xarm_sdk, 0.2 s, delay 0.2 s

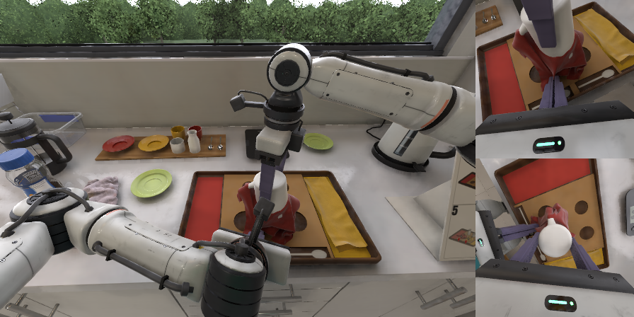R 454 -101 136, -3 0 -100, 86 -50 -2, 76. L 387 -65 36, 62 -24 -75, -35 -94 1, 2. Base. Head -3 39. Camera 156 -5 466, 78 -4 -63, -5 -100 0
right.set_servo_cartesian([454.0, -100.7, 135.7, -178.6, 0.8, 59.7])
right.set_gripper_position(507)
left.set_servo_cartesian([386.6, -65.3, 36.4, 179.5, -41.5, -20.2])
left.set_gripper_position(13)
base.move(0.0, 0.0, 0.0)
head.move(-3.0, 39.0)

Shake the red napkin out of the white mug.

right.set_servo_cartesian([459.7, -103.1, 138.6, -179.8, 0.3, 59.3])
right.set_gripper_position(445)
left.set_servo_cartesian([379.2, -60.3, 21.5, 180.4, -37.7, -20.8])
left.set_gripper_position(0)
base.move(0.1, -0.2, 0.0)
